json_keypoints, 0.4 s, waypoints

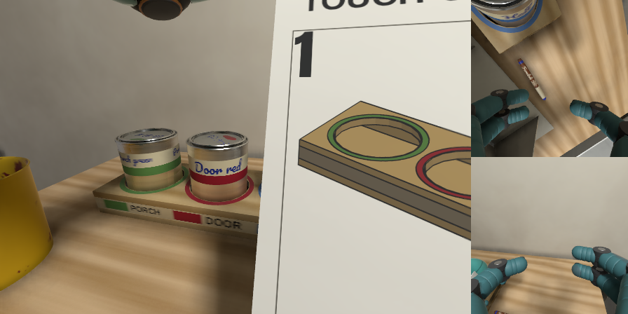R 491 -273 366, 85 41 -34, 43 -90 1, 52, tips 0 -35 133, 12 34 134, -12 34 134. L 470 -88 155, 20 -12 -97, 93 -30 22, 47, tips 0 33 132, 12 -32 134, -12 -32 134. Base. Head 28 22. Camera 190 44 214, 82 44 -37, 47 -88 0
{"right": {"points": [389.4, -321.3, 406.6, 475.5, -240.1, 365.4, 506.9, -305.0, 366.0], "thumb": [0.0, -35.1, 132.9], "index": [11.5, 34.0, 133.8], "middle": [-11.5, 34.2, 133.9]}, "left": {"points": [446.3, -73.5, 272.1, 501.1, -98.2, 162.9, 438.6, -78.0, 147.8], "thumb": [0.0, 32.6, 132.4], "index": [11.5, -31.9, 134.2], "middle": [-11.5, -31.8, 134.2]}, "base": [0.0, 0.0, 0.000], "head": [0.490, 0.384]}

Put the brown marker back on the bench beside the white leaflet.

{"right": {"points": [390.0, -321.2, 407.6, 475.4, -239.5, 365.9, 507.1, -304.5, 366.2], "thumb": [0.0, -35.2, 132.8], "index": [11.5, 34.7, 133.9], "middle": [-11.5, 34.5, 134.0]}, "left": {"points": [440.5, -41.5, 334.0, 515.0, -99.5, 245.6, 450.6, -40.3, 205.1], "thumb": [0.0, 48.9, 145.2], "index": [11.5, -47.8, 146.7], "middle": [-11.5, -47.6, 146.6]}, "base": [0.3, -0.4, 0.000], "head": [0.486, 0.383]}
